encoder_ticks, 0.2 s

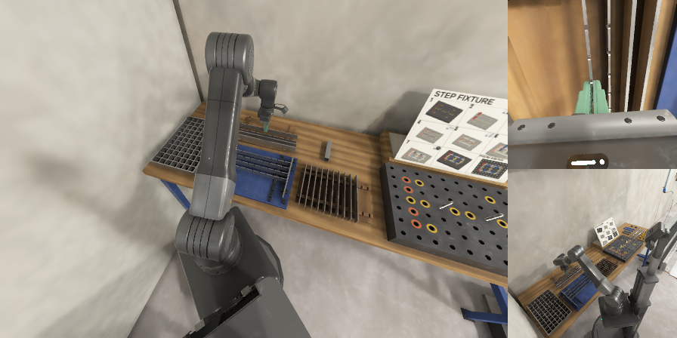R joints 43 57 63 0 60 96, 471 -472 34, 0 1 -100, -65 76 0, 2. Torso joints 480. Base. Head -32 54. Camera -106 -41 659, 50 -30 -81, -52 -85 0
2537,2699,2764,2050,2730,3146,2,480,0,0,2048,1689,2666

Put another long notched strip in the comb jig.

2537,2676,2762,2050,2755,3146,0,480,0,0,2048,1688,2666
